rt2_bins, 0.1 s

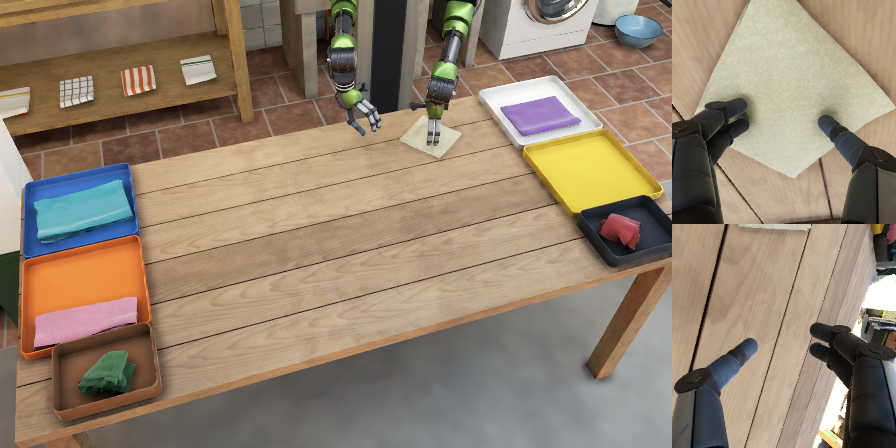R 398 -241 110, 60 37 -71, 60 37 71, 52, tips 0 -35 145, 12 34 147, -12 34 147. L 382 -4 19, 2 0 -100, -93 36 -2, 72, tips 0 45 146, 12 -45 146, -12 -44 147. Base. Camera 1864 -806 1393, -64 20 -74, 30 95 0

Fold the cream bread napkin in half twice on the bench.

0 128 128 128 128 128 128 150 128 128 128 128 128 128 128 128 128 126 128 128 128 128 136 106 128 128 128 128 128 129 128 128 128 128 128 128
